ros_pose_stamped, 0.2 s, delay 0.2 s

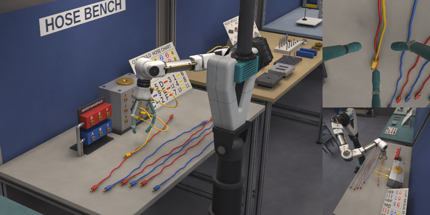R 537 -112 98, -3 21 -98, -94 34 10, 60, tips 0 -37 199, 32 18 199, -32 18 199. Base. Camera -831 1565 1159, 54 -74 -40, -80 -60 0
pose: {position: {x: 0.5367, y: -0.1123, z: 0.0977}, orientation: {x: -0.568, y: 0.816, z: 0.097, w: 0.048}}
gripper: {position: 0.0604}
thumb: {thumb_x: 0.0000, thumb_y: -0.0369, thumb_z: 0.1990}
index: {index_x: 0.0316, index_y: 0.0184, index_z: 0.1992}
middle: {middle_x: -0.0317, middle_y: 0.0179, middle_z: 0.1992}
base: {forward: 0.0000, left: 0.0000, turn_left: 0.000}

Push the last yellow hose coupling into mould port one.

pose: {position: {x: 0.5325, y: -0.0524, z: 0.0720}, orientation: {x: -0.704, y: 0.698, z: 0.130, w: 0.039}}
gripper: {position: 0.0608}
index: {index_x: 0.0314, index_y: 0.0184, index_z: 0.1993}
middle: {middle_x: -0.0318, middle_y: 0.0178, middle_z: 0.1991}
base: {forward: 0.0001, left: 0.0000, turn_left: 0.000}
